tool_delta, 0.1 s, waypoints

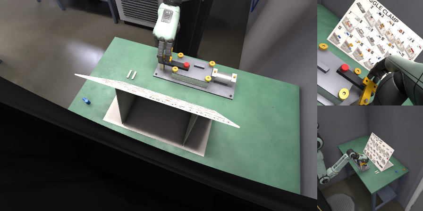R 34 486 461, -1 100 -2, -35 -2 -94, 68, tips 20 14 149, 31 101 150, 8 101 150, -14 52 67. Base. Camera 1405, -1 92 40, 100 1 0

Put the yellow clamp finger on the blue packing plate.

R500500502500500500486t501522497i499489499m500489498r500500500 B499500500
